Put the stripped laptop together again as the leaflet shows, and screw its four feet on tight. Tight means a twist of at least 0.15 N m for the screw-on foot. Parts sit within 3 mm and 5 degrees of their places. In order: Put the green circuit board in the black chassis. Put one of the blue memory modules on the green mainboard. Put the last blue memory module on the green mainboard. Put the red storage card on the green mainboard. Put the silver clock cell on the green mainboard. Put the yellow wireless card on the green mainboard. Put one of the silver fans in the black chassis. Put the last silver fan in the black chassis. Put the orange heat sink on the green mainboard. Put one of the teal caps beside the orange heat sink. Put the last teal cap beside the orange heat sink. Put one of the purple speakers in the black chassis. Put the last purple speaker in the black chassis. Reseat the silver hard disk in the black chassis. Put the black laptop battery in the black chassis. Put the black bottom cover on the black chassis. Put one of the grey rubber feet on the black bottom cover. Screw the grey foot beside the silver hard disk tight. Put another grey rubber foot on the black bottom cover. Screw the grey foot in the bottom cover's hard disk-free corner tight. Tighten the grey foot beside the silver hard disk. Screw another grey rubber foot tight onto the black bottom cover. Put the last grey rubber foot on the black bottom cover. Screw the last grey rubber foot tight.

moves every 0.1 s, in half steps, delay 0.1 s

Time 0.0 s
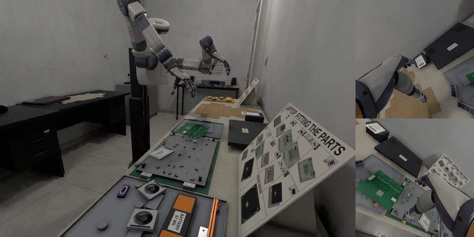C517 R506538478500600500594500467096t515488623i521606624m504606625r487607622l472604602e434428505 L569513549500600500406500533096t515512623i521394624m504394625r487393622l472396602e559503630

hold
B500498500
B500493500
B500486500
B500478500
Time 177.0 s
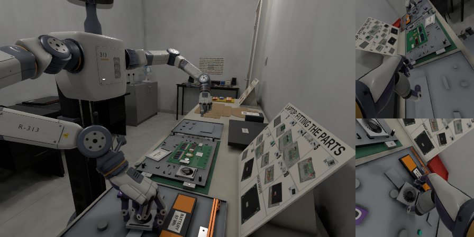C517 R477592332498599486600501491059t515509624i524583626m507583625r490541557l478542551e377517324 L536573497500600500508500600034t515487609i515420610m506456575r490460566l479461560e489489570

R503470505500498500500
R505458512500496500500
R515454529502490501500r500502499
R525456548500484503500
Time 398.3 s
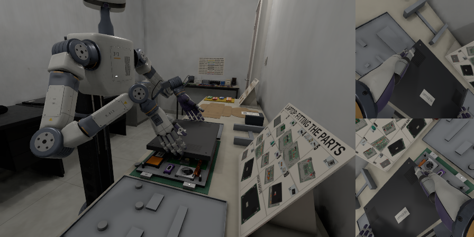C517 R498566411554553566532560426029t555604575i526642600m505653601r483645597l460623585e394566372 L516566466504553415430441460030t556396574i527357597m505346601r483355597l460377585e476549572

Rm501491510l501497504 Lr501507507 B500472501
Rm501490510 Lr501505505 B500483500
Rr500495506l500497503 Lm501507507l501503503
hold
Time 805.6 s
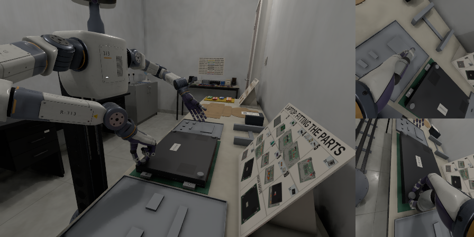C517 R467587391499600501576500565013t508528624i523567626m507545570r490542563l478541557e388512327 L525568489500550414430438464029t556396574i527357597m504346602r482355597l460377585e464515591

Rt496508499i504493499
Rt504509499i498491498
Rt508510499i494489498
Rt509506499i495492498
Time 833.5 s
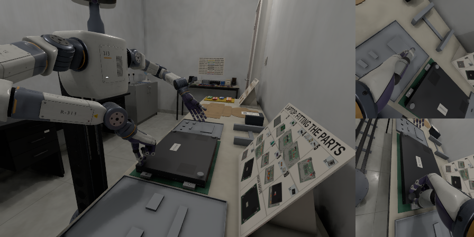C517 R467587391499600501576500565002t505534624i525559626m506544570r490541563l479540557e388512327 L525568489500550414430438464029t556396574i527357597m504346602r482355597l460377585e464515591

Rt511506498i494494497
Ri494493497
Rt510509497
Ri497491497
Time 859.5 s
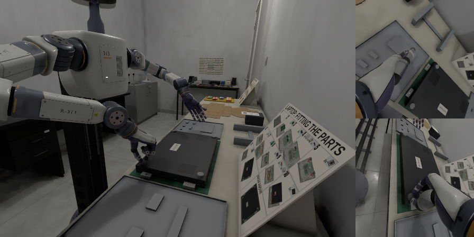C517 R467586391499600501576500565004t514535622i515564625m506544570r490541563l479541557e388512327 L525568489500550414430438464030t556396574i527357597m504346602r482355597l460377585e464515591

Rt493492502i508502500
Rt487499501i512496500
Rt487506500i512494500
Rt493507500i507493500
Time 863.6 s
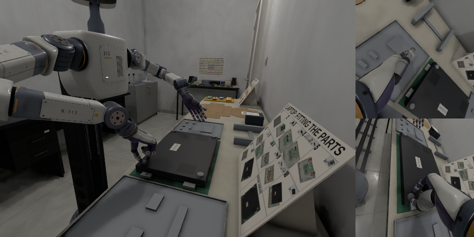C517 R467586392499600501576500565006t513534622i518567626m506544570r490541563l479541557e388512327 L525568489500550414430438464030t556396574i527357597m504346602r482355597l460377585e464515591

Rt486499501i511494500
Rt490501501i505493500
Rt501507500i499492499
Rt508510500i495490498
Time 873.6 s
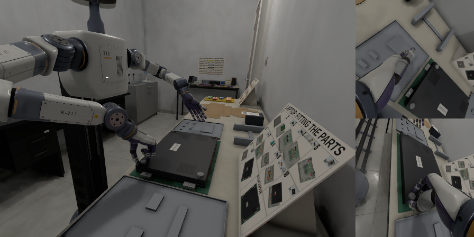C517 R467587391499600501576500565015t515526624i515567626m506544574r490540566l479539560e388512327 L525568489500550414430438464030t556396574i527357597m504346602r482355597l460377585e464515591

R497500500t500504500i500495500
Rt500504500i501494500
Ri500499500
R500502500t500503500
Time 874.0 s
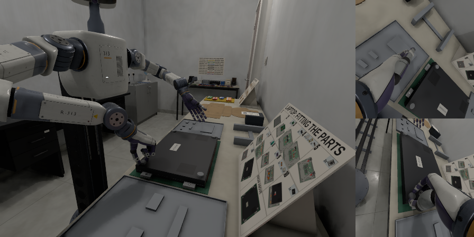C517 R467587391499600501576500565007t515531624i516561626m506544574r490540566l479539560e388512327 L525568489500550414430438464030t556396574i527357597m504346602r482355597l460377585e464515591

Rt500501500i500496499
Rt501508498i502487497m500500498r500500498l500501498
Rt501515495i503481494m500500497r500500497l500500497
Rt501518494i503480492m500500497r500500497
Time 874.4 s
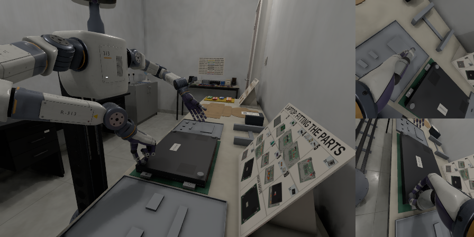C517 R467587391499600501576500565003t516533624i516559626m506544573r490540565l479539559e388512327 L525568489500550414430438464030t556396574i527357597m504346602r482355597l460377585e464515591

Rt501515495i503483494m500500497r500500497l501500497
Rm500500497r500500497
R498508496500504500500t501514495i503484494m500500497r500500497l500501498
R498508496500510503500t501515495i503483493m500500497r500500497l500500498
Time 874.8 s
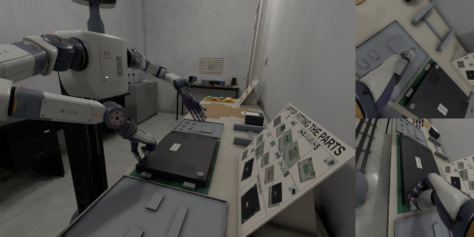C517 R467586392500600501576499565000t516535624i517555625m506544569r490540561l480539555e388512327 L525568489500550414430438464030t556396574i527357597m504346602r482355597l460377585e464515591

R497508497500512503500t501516494m500500497l500500498
R497508497499512502500i502483492m500500497r500501498l500501498
R496510499499512502500
R494510500499512502500m500500497r500501498l500501499
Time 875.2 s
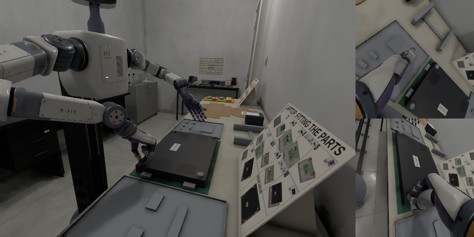C517 R468586391500600501581499558000t517535624i520555625m506544565r490541558l479540553e387513327 L525568489500550414430438464030t556396574i527357597m504346602r482355597l460377585e464515591

R494510500500512503500
R496510499500512503500
R496510499500512503500m500501499r499501499l500501499
R496510499499512502500
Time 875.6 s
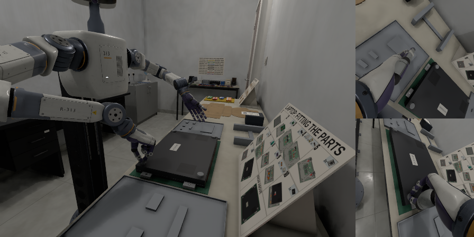C517 R468586391500600502586499551000t516535623i521555625m506544563r490541557l479541552e387513327 L525568489500550414430438464030t556396574i527357597m504346602r482355597l460377585e464515591

R496510499499512502500
R497510500499512502500
R497510500500512503500
R496510499500512503500
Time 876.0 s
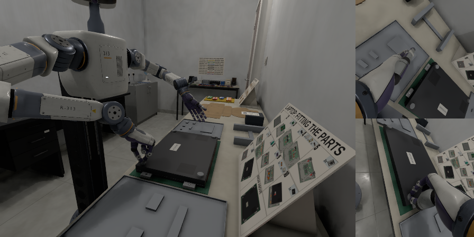C517 R468586391500600501590500544000t514535623i521554625m506545562r490542556l479542551e386515327 L525568489500550414430438464030t556396574i527357597m504346602r482355597l460377585e464515591

R496510499500512503500
R497510497499512502500
R497510497499510502500
hold
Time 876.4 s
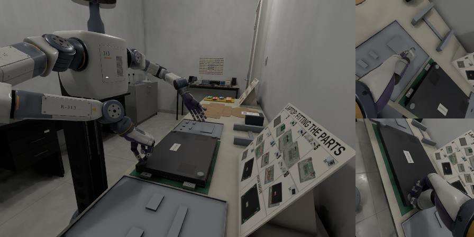C517 R468586391500600501593500536000t513535623i521554625m506545562r490542556l479542551e386516328 L525568489500550414430438464030t556396574i527357597m504346602r482355597l460377585e464515591

hold
R497506497t504516494r500501500
R498504496502500501500t504511496i498487494m500499503r500500501l500500501
R500502497502494501500t503498500i497502499m500499506r500499504l501498503
R498502496499490502500t503495501i496508500m500497508r500498508l501497506
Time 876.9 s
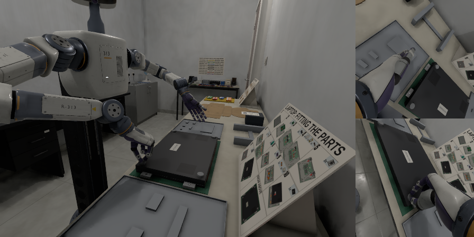C517 R468586392499600502593500536000t513535623i519555625m506544564r490542557l479541552e386515327 L525568489500550414430438464030t556396574i527357597m504346602r482355597l460377585e464515591

R500500494498480499500t502483502i497520501m500499508l501498506
R500500497500472500500t501488501i497514501m500500506l500500504
R501498498500468500500t500481500i498517500r500500502l500500503
R500496500501468498500t500496500i499503500r500500502
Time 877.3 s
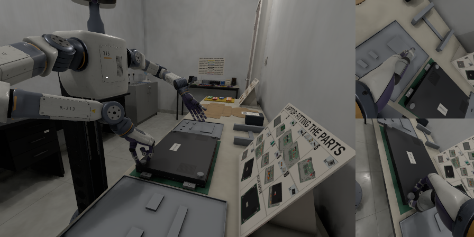C517 R467586391499600501586501551020t515523624i515572625m506543573r490540564l479539558e387513327 L525568489500550414430438464030t556396574i527357597m504346602r482355597l460377585e464515591

R501496498501468498500t500492500i500508500l500500501
R500500500500468500500t500497500i501503500
R500500500500468500500t500492500i501508500
R500498500501468498500t500496500i500504500
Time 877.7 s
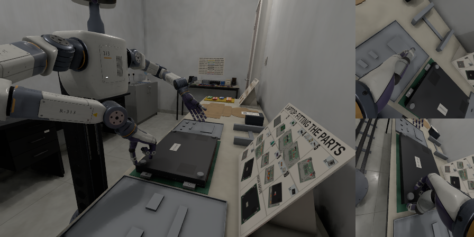C517 R467586391499600501572500570033t515514624i515580625m506543574r490540566l479539560e389512327 L525568489500550414430438464030t556396574i527357597m504346602r482355597l460377585e464515591

R500498497501470498500t500494500i500506500
R498500499500474500500t500495500i500504500
R500500500500480500500i500504500
R500502500500486500500
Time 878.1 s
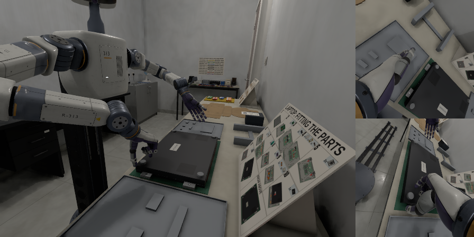C517 R467585391500600501556499583043t515507624i515587625m506543574r490540566l479539560e391512327 L525568489500550414430438464030t556396574i527357597m504346602r482355597l460377585e464515591

hold
R499500502500498500500
hold
R500500500
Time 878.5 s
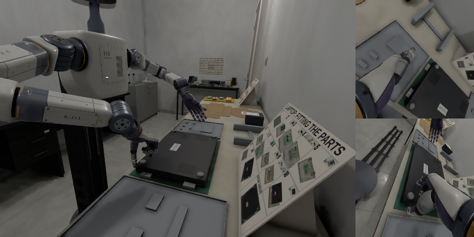C517 R467585391500600502552499585045t515506624i515588625m506543574r490540566l479539560e391512327 L525568489500550414430438464030t556396574i527357597m504346602r482355597l460377585e464515591

hold
Rt500498500i500503500
Rt500492500i500508500
Rt500487499i500514499
Rt500485498i500513498
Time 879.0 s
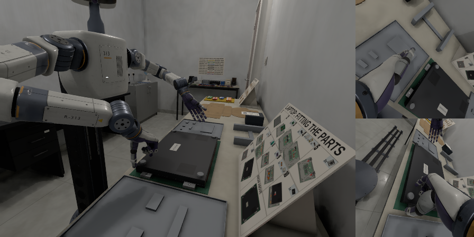C517 R467586391500600501552499585057t515498624i515597625m506543574r490540566l479539560e391512327 L525568489500550414430438464030t556396574i527357597m504346602r482355597l460377585e464515591

Ri500509498
Ri500504499
Rt500498500
hold
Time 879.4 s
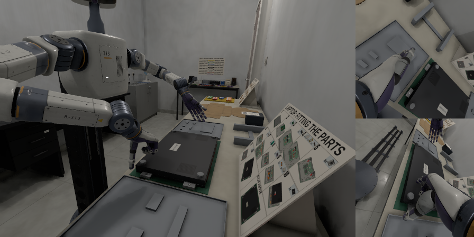C517 R467586391500600501552499585072t515488623i515606623m506543574r490540566l479539560e391512327 L525568489500550414430438464030t556396574i527357597m504346602r482355597l460377585e464515591

hold
hold
Rt500505502i500495502
Rt500511502i500489502
R502500501498500499500t500512501i500484500
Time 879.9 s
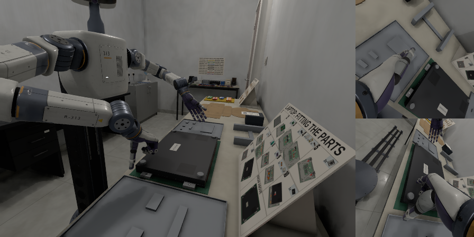C517 R467586391500600501552499585068t515490624i515603625m506543574r490540566l479539560e391512327 L525568489500550414430438464030t556396574i527357597m504346602r482355597l460377585e464515591

Rt500511500i500488496
R500502503i500489488
R502504501501500498500i501488484
R500510500t500501497i501489487e503496500
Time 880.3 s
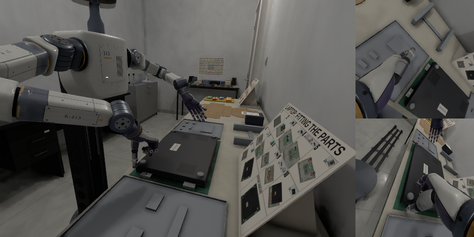C517 R467586391500600501552499585044t515504625i515583617m506543574r490540566l479539560e391513327 L525568489500550414430438464030t556396574i527357597m504346602r482355597l460377585e464515591

R498514499t500506493i501490494
R498514499t501511485i501492499
R497512500t501510484
Rt500509489i500498500
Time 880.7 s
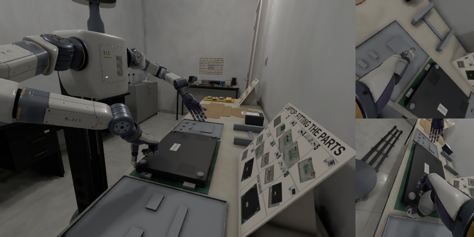C517 R467588391501600501552498585028t516513614i517570608m506543574r490540566l479539560e392513327 L525568489500550414430438464030t556396574i527357597m504346602r482355597l460377585e464514591

Rt500509496
Rt500502500i500499499
Rt500501499i501495498m500500499r500500499l500500499
Rt501502499i500501500m500501500r501500500l499500500
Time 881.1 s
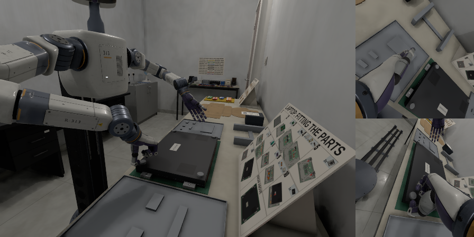C517 R467589391501600501552498585020t516521607i517569607m506543574r490540566l479539560e392513327 L525568489500550414430438464030t556396574i527357597m504346602r482355597l460377585e464514591

Ri500501500l499500500
Rt500504499i500499500m500500499r500500499l500500499
Rt500502500i500501500m500500501r499500500l501500500
Rm500500501
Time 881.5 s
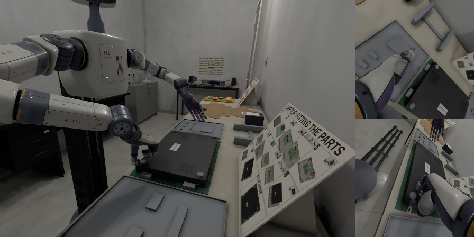C517 R467589391501600501552498585016t517524606i517567607m506544573r490540565l478539559e392513327 L525568489500550414430438464030t556396574i527357597m504346602r482355597l460377585e464514591

Rr500500501
Ri500500501
R503500500t500502499i500497499m500500499r500500499l500500499
R504502501t501500500i499500500m500499500r500500501l500500501
R503504503t500501500i500500501r500500501l500500501
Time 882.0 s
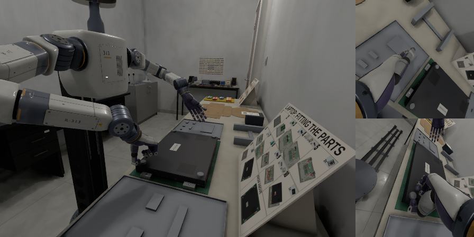C517 R467589391501600501552498585015t517525606i517568607m506544574r490540566l479539559e392513327 L525568489500550414430438464030t556396574i527357597m504346602r482355597l460377585e464514591

R502506501i500501501
R499508502
R499508502m500501500r500500499
R502506501
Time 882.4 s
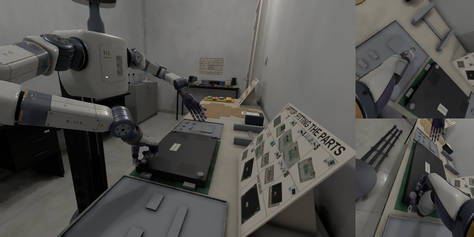C517 R468590391501600501552498585015t517526606i517569608m506543575r490540567l479539560e393514327 L525568489500550414430438464030t556396574i527357597m504346602r482355597l460377585e464514591

R502504501
R500504500
R500504500
R500504500
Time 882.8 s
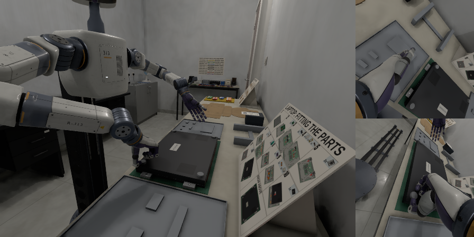C517 R468591391501600501552498585015t517526606i517569608m506544575r490540566l479539560e393514327 L525568489500550414430438464030t556396574i527357597m504346602r482355597l460377585e464514591

R498504499
hold
R500502500
R500502500
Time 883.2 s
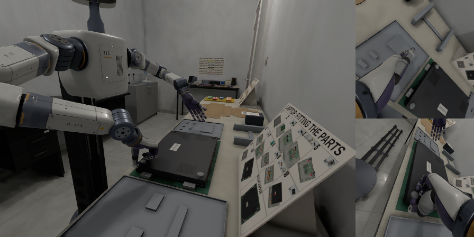C517 R468592391501600501552498585015t517526606i517569608m506544575r490540566l479539560e393514327 L525568489500550414430438464030t557396574i527357597m504346602r482355597l460377585e464514591

R500502500
R500502500l500500499
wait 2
Rt500505500i500495500
hold
Ri501495500
Rt500498500i500495500
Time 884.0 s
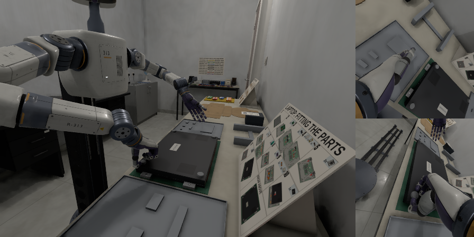C517 R467592391501600501552498585011t517528606i518565608m507544574r490540566l478539559e393514327 L524568489500550414430438464030t557396574i527357597m504346602r482355597l460377585e464514591

Ri500495500
Ri500495500
Ri501495500
R500502497i500499500
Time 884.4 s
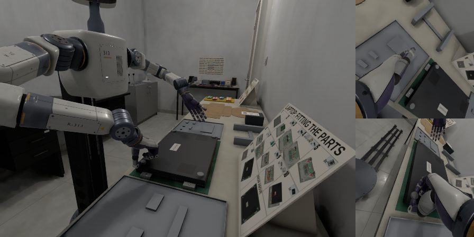C517 R468592392501600501552498585012t517525606i518560609m507544575r490540566l478539559e393514327 L525568489500550414430438464030t557396574i527357597m504346602r482355597l460377585e464514591

Rt501505498i501495497m500499498r500500499
Rt501510497i502491495m500500497r500500497l501501497
Rt501512496i502488494m500500497
Rm500500497r500500497
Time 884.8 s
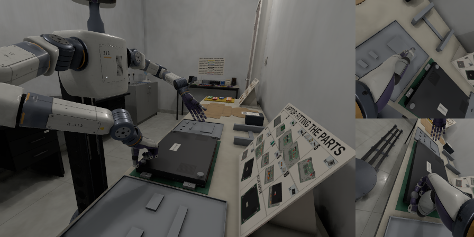C517 R468592391501600501552498585009t518528607i519561609m507544572r490540563l479540557e393514327 L525568489500550414430438464030t556396574i527357597m504346602r482355597l460377585e464514591

Ri502487493m500500497r500500497l500500498
R501504498500504500500t501511495i503486493m500500497l500500498
R501502498500510500500m500500497r500500497l500500498
R502504501500512500500m500500497l500501498
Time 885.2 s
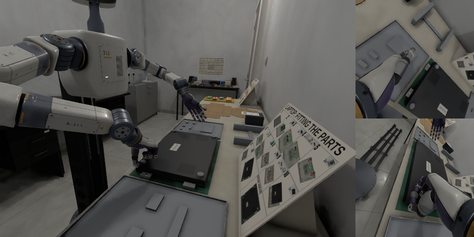C517 R468592391501600501555498583008t518529607i520561609m507544568r490540560l479540555e393514327 L525568489500550414430438464030t556396574i527357597m504346602r482355597l460377585e464514591

R500504503500512500500m500500497r500501497l500501498
R500504503500512500500
R500504503500512500500m500500497l500501498
R500504503500512500500r500501499
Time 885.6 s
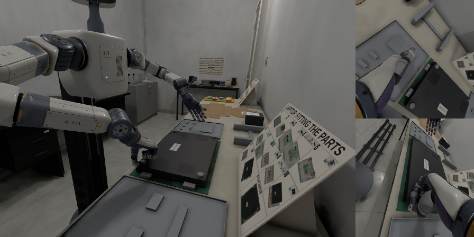C517 R468592391501600501562499578008t517529607i520561609m507544565r490541557l479541552e391514327 L524568489500550414430438464030t556396574i527357597m504346602r482355597l460377585e464514591

R502504501502512501500
R502504501502512501500m500501499r500501499
R500504503500512500500
R502506501500512500500
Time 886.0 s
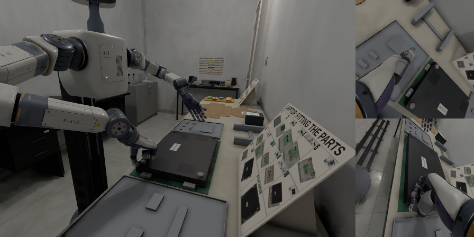C517 R468592391501600501569499573008t516529607i520561609m507545563r490542556l479542551e390514327 L524568489500550414430438464030t556396574i527357597m504346602r482355597l460377585e464514591

R502506501500512500500
R502506501500512500500t504511494r499501499
R502506501500512500500
R502506501502512501500
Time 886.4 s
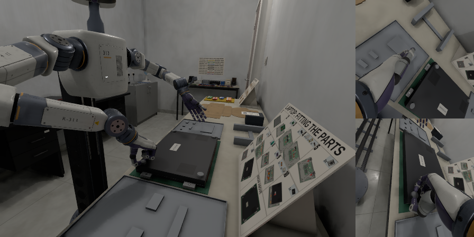C517 R468592391501600500575499567008t516530607i520561609m507545563r490543556l478542551e389514327 L524568489500550414430438464030t556396574i527357597m504346602r482355597l460377585e464514591

R502506501502512501500
Rt502510495
R500504503
hold
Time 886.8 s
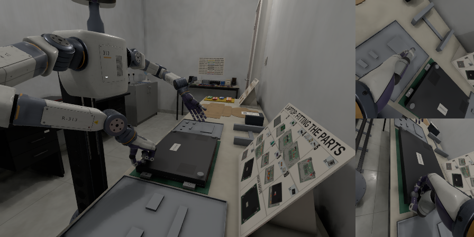C517 R468592391501600501578499563004t516532606i520558608m507545563r489543555l479542551e388515327 L524568489500550414430438464030t556396574i527357597m504346602r482355597l460377585e464514591

hold
R503500500
hold
hold
R502502501
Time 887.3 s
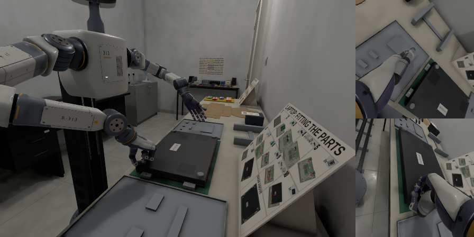C517 R468592391500600501578499563004t517532606i520558608m507545563r489543555l479542551e388515327 L524568489500550414430438464030t556396574i527357597m504346602r482355597l460377585e464514591

R500500500500500500500
hold
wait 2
Rt501508496i500488494
Rt501504498i500494498
